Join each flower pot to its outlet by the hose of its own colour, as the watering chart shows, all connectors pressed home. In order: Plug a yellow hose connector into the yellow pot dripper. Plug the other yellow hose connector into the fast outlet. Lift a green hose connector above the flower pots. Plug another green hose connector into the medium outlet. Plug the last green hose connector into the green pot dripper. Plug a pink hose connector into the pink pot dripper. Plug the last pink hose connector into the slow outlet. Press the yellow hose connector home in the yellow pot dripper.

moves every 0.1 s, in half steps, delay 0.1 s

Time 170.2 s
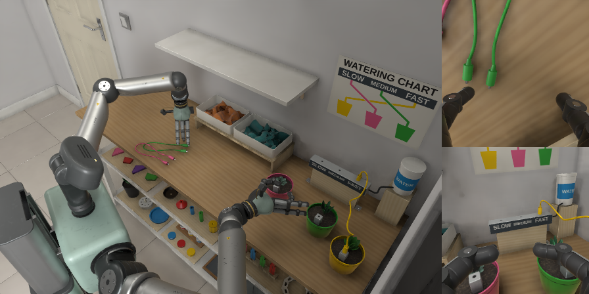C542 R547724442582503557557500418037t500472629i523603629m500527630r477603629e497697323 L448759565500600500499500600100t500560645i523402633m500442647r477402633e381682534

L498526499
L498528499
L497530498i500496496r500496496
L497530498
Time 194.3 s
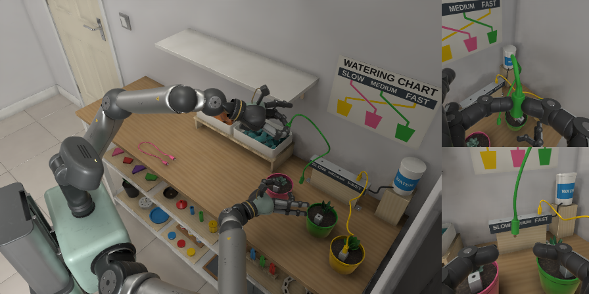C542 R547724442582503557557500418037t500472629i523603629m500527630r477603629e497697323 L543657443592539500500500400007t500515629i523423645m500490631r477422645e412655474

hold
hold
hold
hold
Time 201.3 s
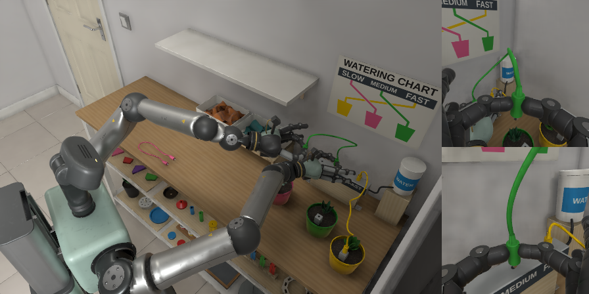C542 R602727475596506526526499404007t500485629i523583643m500510631r477578645e505701383 L559681444599517498498500400007t500515629i523423645m500490631r477422645e423667485

R525510513500504500500 L510516503499500494500
R515506511500504500500 L504510501501500496500
R505500504
R499500502
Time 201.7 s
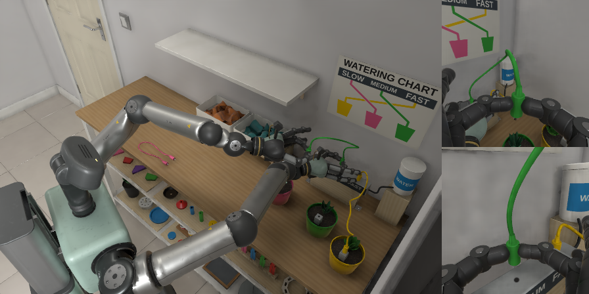C542 R607729478597506523524499403007t500485629i523583643m500510631r477578645e504705390 L562683444599514498498500400007t500515629i523423645m500490631r477422645e424669485

L496498502
hold
hold
R497502500
R497506500t500510495i500499500m500482488r500499500
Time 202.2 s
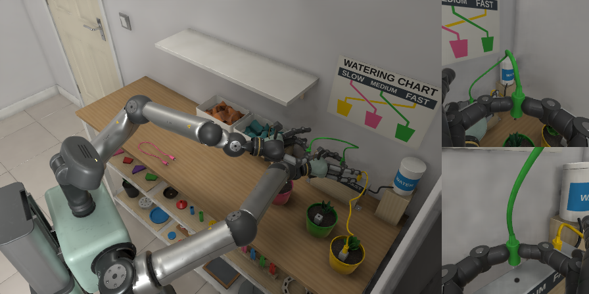C542 R607729478597506523524499403007t500485629i523583643m500510631r477578645e504705390 L562683444599514498498500400007t500515629i523423645m500490631r477422645e424669485

R497510498
R497512498
R497512498i500497501
R497510498
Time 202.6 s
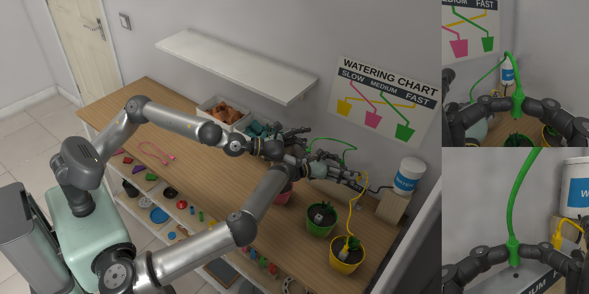C542 R607732477597506523524499403007t500485629i523582643m500510631r477577645e505706390 L562683444599514498498500400007t500515629i523423645m500490631r477422645e424669485

R497508498i500496502
hold
R496500499
hold
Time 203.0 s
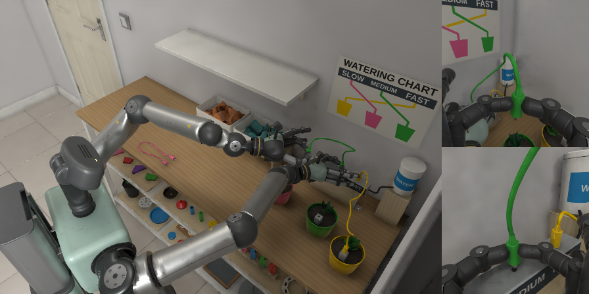C542 R607734477597506523524499403007t500485629i523578645m500510631r477577645e505707389 L562683444599514498498500400007t500515629i523423645m500490631r477422645e424669485

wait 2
R496498502
R498500503
R496500502
R496502499
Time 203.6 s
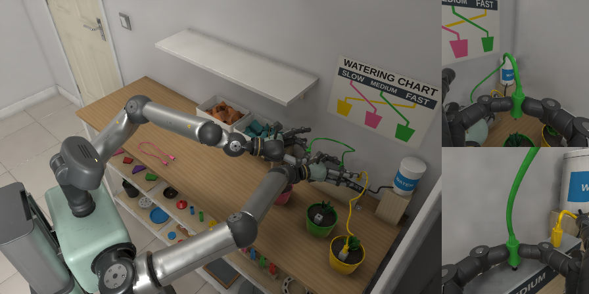C542 R607734477597506523524499403007t500485629i523578645m500510631r477577645e505707390 L561683444599514498498500400007t500515629i523423645m500490631r477422645e424669485

R496502499
R497502500
R497504500
R497506500
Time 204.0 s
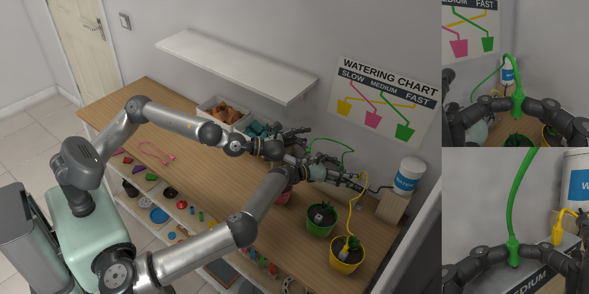C542 R607735477597506523524499403007t500485629i523578645m500510631r477577645e505708390 L561683444599514498498500400007t500515629i523423645m500490631r477422645e424669485

R497506500
hold
hold
hold
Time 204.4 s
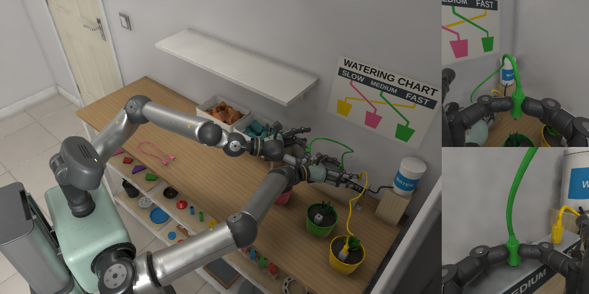C542 R607736477597506523523499403007t500485629i523578645m500510631r477577645e505708390 L561683444599514498498500400007t500515629i523423645m500490631r477422645e424669485

R497504500
R497508500
R497512500
R497514500
R497516500
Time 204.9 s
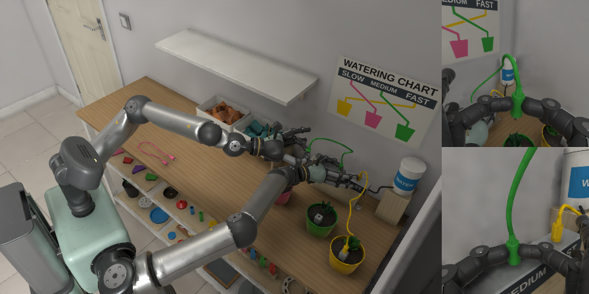C542 R607737477597506523523499403007t500485629i523578645m500510631r477577645e505708390 L561683444599513498498500400007t500515629i523423645m500490631r477422645e425669485

R497516500
R497514500
R500516500
R500518500m500482487
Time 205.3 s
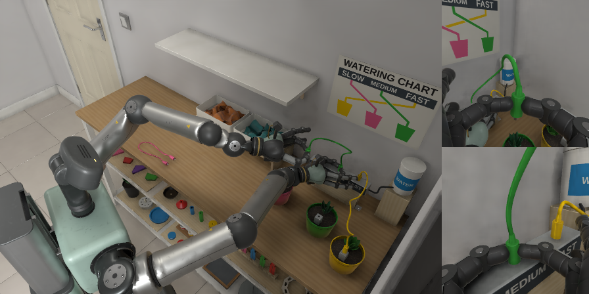C542 R607738477597505523523500403007t500485629i523578645m500510631r477577645e505709390 L561683444599513498498500400007t500515629i523423645m500490631r477422645e425669485

R499520502
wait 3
R498522499
R497524500
R499524502
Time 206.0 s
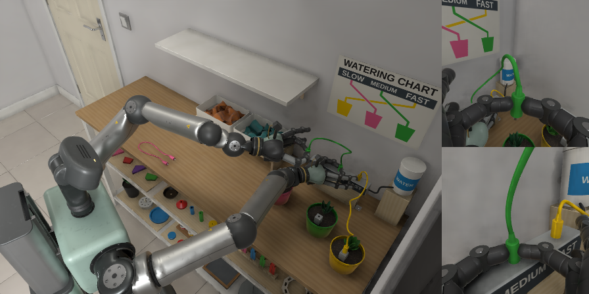C542 R607738477597505523523500403008t500484629i523578645m500510631r477577645e505709390 L561683444599513498498500400007t500515629i523423645m500490631r477422645e425669485

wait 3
R499518502
R499514502
R499510502
R499504502
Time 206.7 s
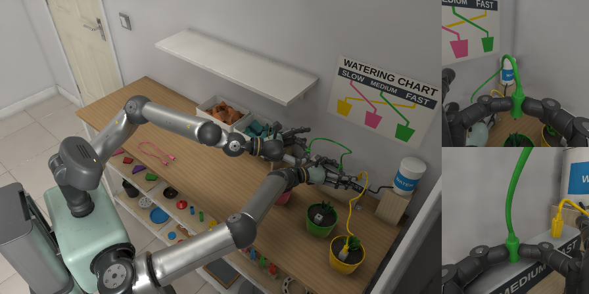C542 R607738477597505523523500403008t500484629i523578645m500510631r477577645e505709390 L561683444599513498498500400007t500515629i523423645m500490631r477422645e425670485

R500502500
R500498500
R500496500
hold
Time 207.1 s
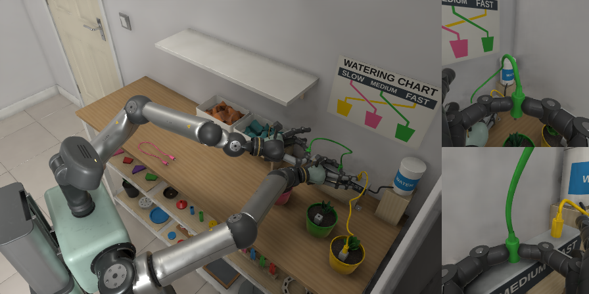C542 R607738477597506523524499403008t500484629i523578645m500510631r477577645e505709390 L561683444599514498498500400007t500515629i523423645m500490631r477422645e425669485

R500496500
hold
L497498500
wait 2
R500494500
R500492500
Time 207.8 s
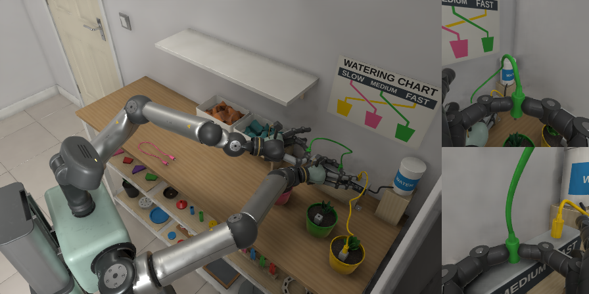C542 R607738477597506524524499403007t500484629i523578645m500510631r477577645e505709390 L561683444599514498498500400007t500515629i523423645m500490631r477422645e425669485

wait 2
R498496499
R498498499t500507497m500485490
R498500499t500502499m500495497
Rt500499500m500500501
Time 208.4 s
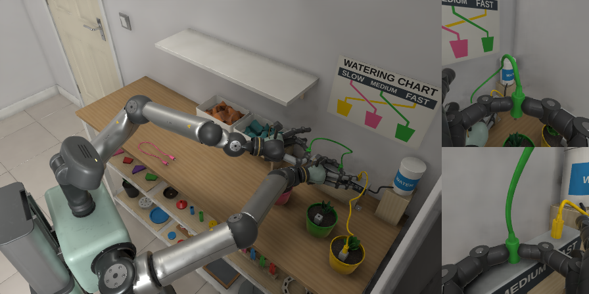C542 R607738477597506523524499403009t500484629i523578645m500510631r477577645e505708390 L561683444599513498498500400007t500515629i523423645m500490631r477422645e424669485

Rm500501500
Rt500499500m500501500
Rt500499500m500501500
Rt500497500i500502499m500504500r500502499
Rt500493500i500509495m500510500r500510495
Rt500489500i500514492m500513499r500514492
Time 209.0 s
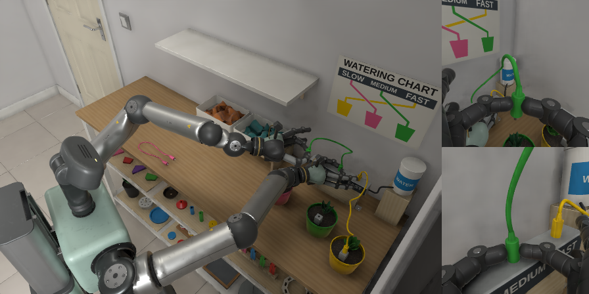C542 R607738477597506523524499403014t500481629i523578645m500513631r477578645e505709390 L562683444599514498498500400007t500515629i523423645m500490631r477422645e425669485

Rt500487500i500514492m500512500r500518490
Rt500493500i500513491r500515490
Rt500498500i500512491r500511492
Rt500501500i500509493r500506495
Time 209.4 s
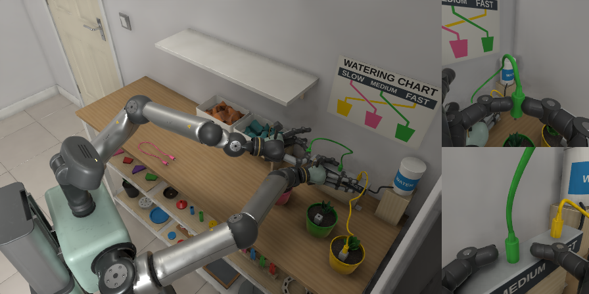C542 R607738477597506523524499403037t500471629i523594636m500525631r477598633e505709390 L562683444599514498498500400007t500515629i523423645m500490631r477422645e424669485

Ri500506495r500502498
Rr500503497
Ri500502499r500503497
hold
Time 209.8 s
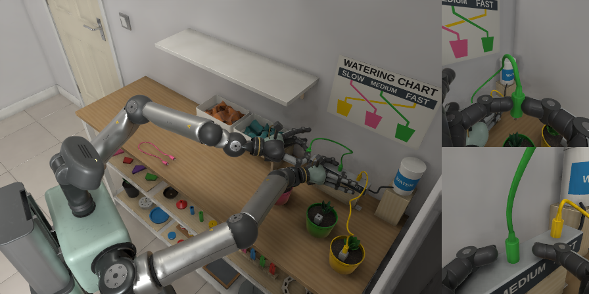C542 R607738477597506523524499403036t500472629i523601630m500526631r477599632e505709390 L562683444599514498498500400007t500515629i523423645m500490631r477422645e424669485

hold
R486494499
R472490497
R454482492
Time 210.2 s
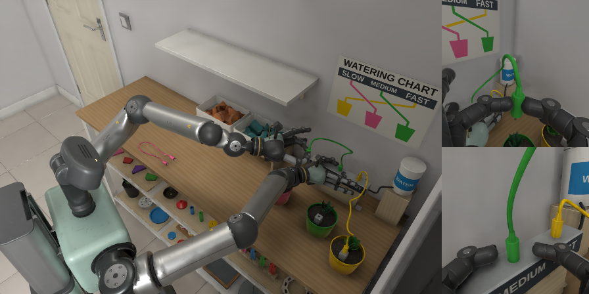C542 R605738477597506524524499403036t500472629i523603629m500526631r477602629e505707388 L562683444599514498498500400007t500515629i523423645m500490631r477422645e424669485

R440476484
R435468470500496500500
R436462459500492500500
R438456450502492501500
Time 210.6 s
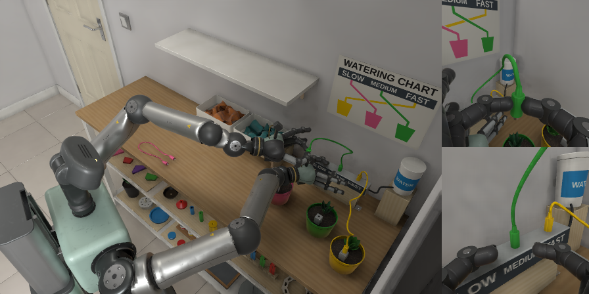C542 R593733472596506526526499403036t500472629i523603629m500526631r477602629e507701376 L562683444599514498498500400007t500515629i523423645m500490631r477422645e424669485

R439454448502492501500
R440458447501490498500
R441466442500490500500
R443474436499494502500
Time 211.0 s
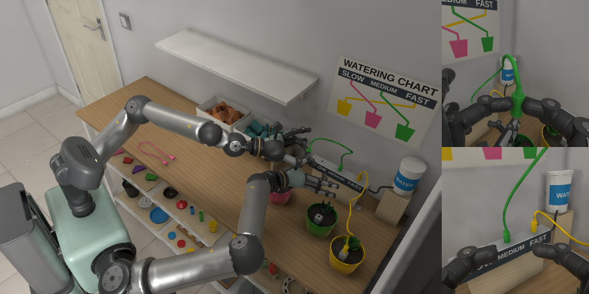C542 R580724461594505533533500406036t500472629i523603629m500526631r477602629e506695358 L562683444599514498498500400007t500515629i523423645m500490631r477422645e424669485

R445480433498496503500
R450488432499496504500
R456490428
R459492423498498503500
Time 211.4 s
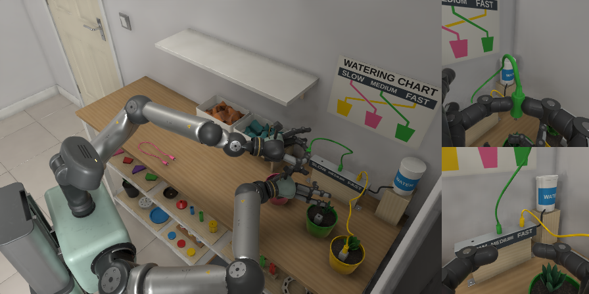C542 R569721447593508536536500407036t500472629i523603629m500526631r477602629e504696341 L562683444599514498498500400007t500515629i523423645m500490631r477422645e424669485

R460488422496496505500
R464484420498496506500
R473480418498498506500
R485474418495498506500
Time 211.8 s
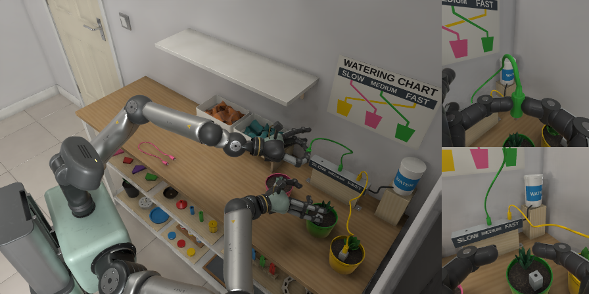C542 R561718429592511539539500408036t500472629i523603629m500526631r477602629e498699322 L562683444599514498498500400007t500515629i523423645m500490631r477422645e424669485

R494470419495498506500
R502468422497498508500
R509464423497498508500
R516464423498498506500
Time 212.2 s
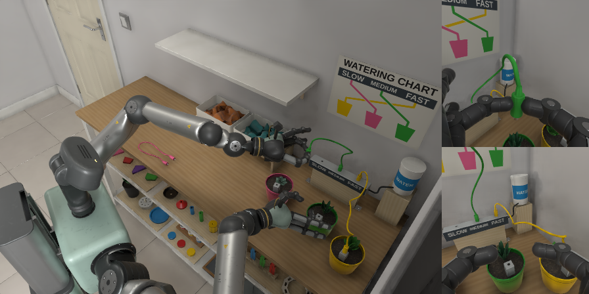C542 R560712412590517540540500409036t500472629i523603629m500526631r477602629e489706305 L562683444599514498498500400007t500515629i523423645m500490631r477422645e425669485

R522464425496498505500
R525468434496500505500
R523472448498500503500
R517478463
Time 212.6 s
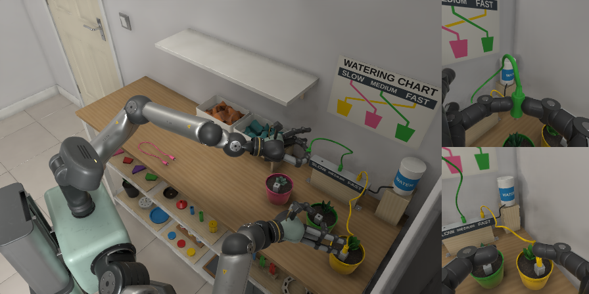C542 R565705396589522540541500409036t500472629i523603629m500526631r477602629e483713297 L562683444599514498498500400007t500515629i523423645m500490631r477422645e425669485

R509484477500500503500
R503490490
R500494497500500500500
R497498500
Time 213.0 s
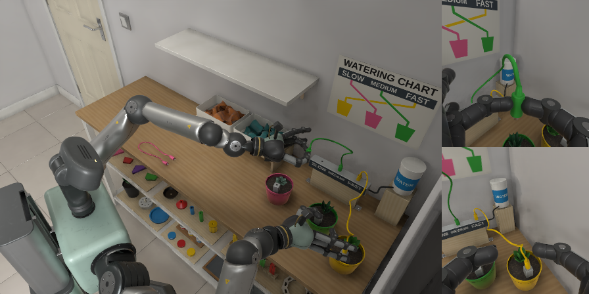C542 R568703392588523541542500409036t500472629i523603629m500526631r477602629e482713296 L562683444599514498498500400007t500515629i523423645m500490631r477422645e425669485

hold
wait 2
L500506497
L506514492
L513528485500498497500
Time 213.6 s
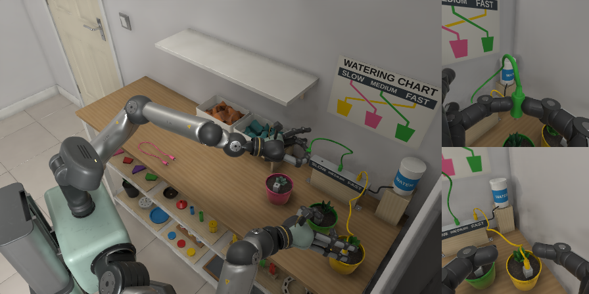C542 R568703392588523541542500409036t500472629i523603629m500526631r477602629e482713296 L562685444599514498498500400007t500515629i523423645m500490631r477422645e426670485

L518538481499498494500
L524548478499498494500
L527556480500498493500
L528562478500498493500
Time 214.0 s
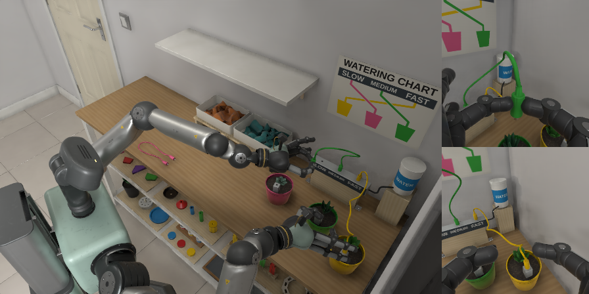C542 R568703392588523541542500409036t500472629i523603629m500526631r477602629e482713296 L567694439599511499499500400007t500515629i523423645m500490631r477422645e432677480

L527562480500496493500
L522562484
L516562485499498494500
L512566487500496493500e531556485
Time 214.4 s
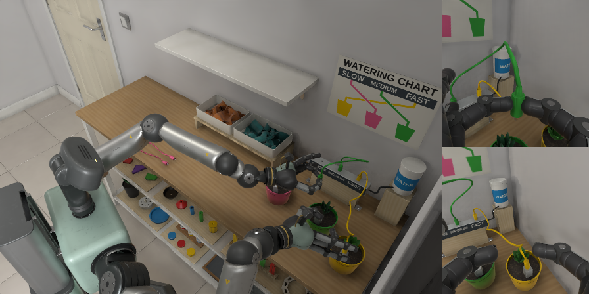C542 R568703392588523541542500409036t500472629i523603629m500526631r477602629e482713296 L573706435600507501501500400007t500515629i523423645m500490631r477422645e437683476

L512566487500496493500e530562490
L511566491499498494500e528566496
L509568491501498496500
L505570494e520560492
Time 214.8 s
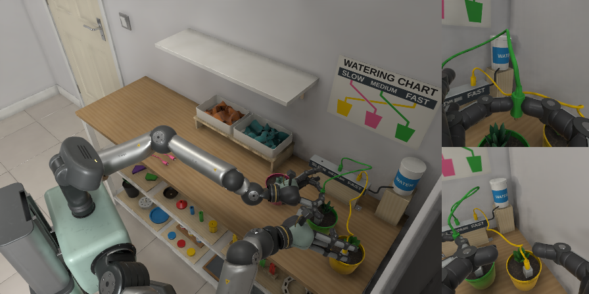C542 R568703392588523541542500409036t500472629i523603629m500526631r477602629e482713297 L576721433600503504504500400007t500515629i523423645m500490631r477422645e443695474

L503566492500500497500e517562500
L501560496
L500550497
L497536498
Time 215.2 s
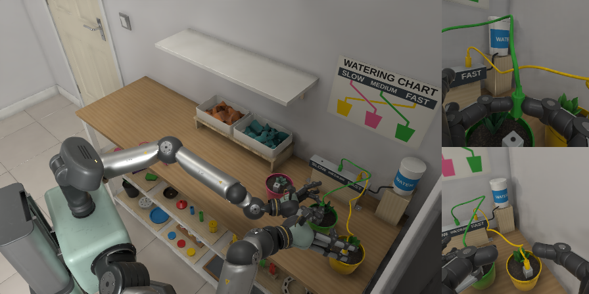C542 R568703392588523541542500409036t500472629i523603629m500526631r477602629e482713297 L578737431600501504504500400007t500515629i523423645m500490631r477422645e447708473

L496522499
L496510502
hold
hold
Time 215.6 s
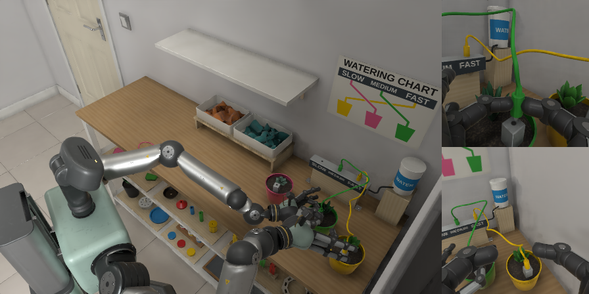C542 R568703392588523541542500409036t500472629i523603629m500526631r477602629e482714296 L578742431600501504504500400007t500515629i523423645m500490631r477422645e447710473

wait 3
L497496500
hold
L497496500
hold
hold
L496498502
L495498504
L495500504
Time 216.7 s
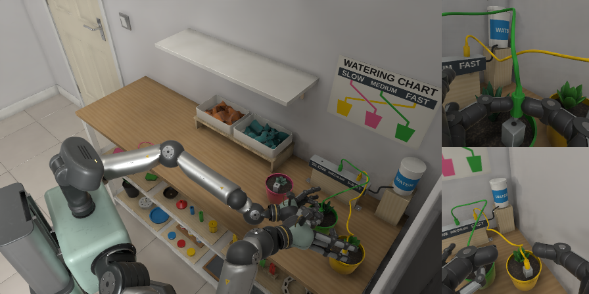C542 R568703392588523541542500409036t500472629i523603629m500526631r477602629e482714296 L578742431600501504504500400007t500515629i523423645m500490631r477422645e447710473

L496504502
L497506500
L497506500
L497504500
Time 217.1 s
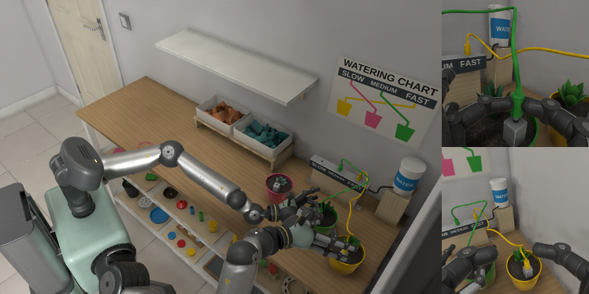C542 R568703392588523541542500409036t500472629i523603629m500526631r477602629e482714296 L578743431600501504504500400007t500515629i523423645m500490631r477422645e447710473

L497504500
hold
hold
L497500500
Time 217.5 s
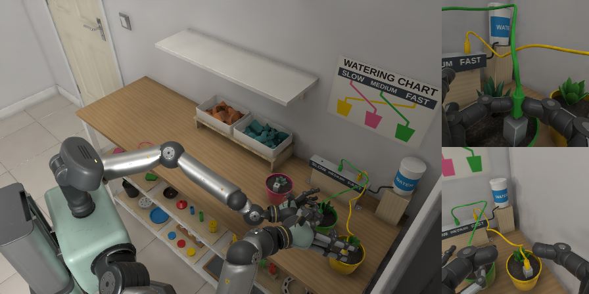C542 R568703392588523541542500409036t500472629i523603629m500526631r477602629e482714296 L578744431600501504504500400007t500515629i523423645m500490631r477422645e447711473

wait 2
L497502500
L496506499
L496508499e503518502
L496510499
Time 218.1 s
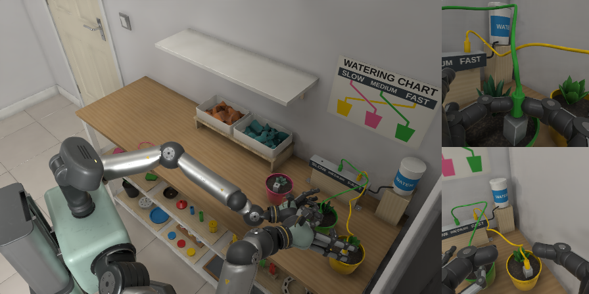C542 R568703392589523541542500409036t500472629i523603629m500526631r477602629e482713296 L578745431600501504504500400008t500515630i523423645m500490631r477422645e447712473

L494512501e502520504
L496512499
L497512500
L497510500
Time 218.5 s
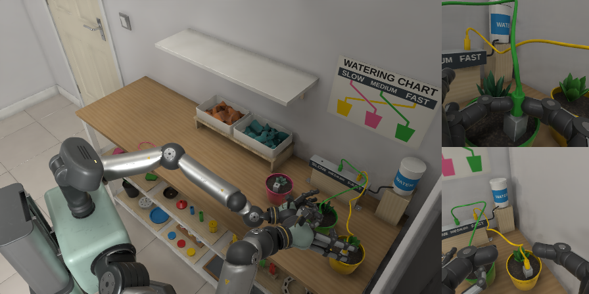C542 R568703392588523541542500409036t500472629i523603629m500526631r477602629e482714297 L578746431600501504504500400007t500515630i523423645m500490631r477422645e447714474

L497510500
L497512500
hold
hold
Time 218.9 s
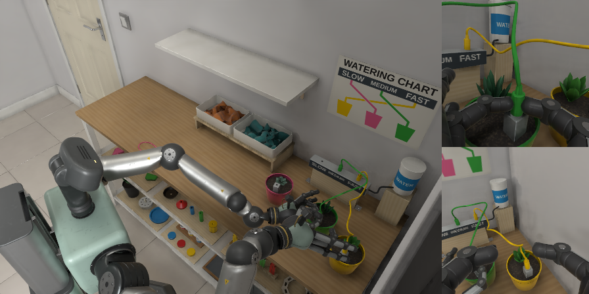C542 R567703392589523541542500409036t500472629i523603629m500526631r477602629e482714297 L578746431600500504504499400007t500515630i523423645m500490631r477422645e448714474

L497514500
hold
L496516499
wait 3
L497510500
L498506499t500490494m500518487
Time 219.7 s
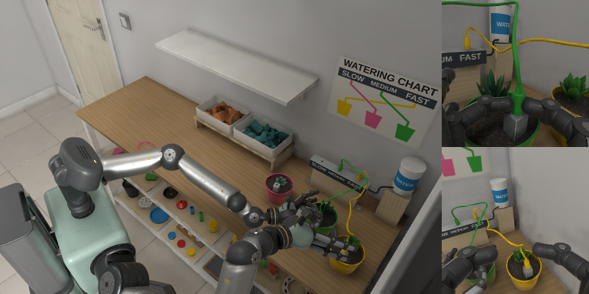C542 R567703392589523541542500409036t500472629i523603629m500526631r477602629e482714297 L578747431600500504504499400008t500516630i523423645m500490631r477422645e448714474

L497502500
L497496500
L497494500
L497490500
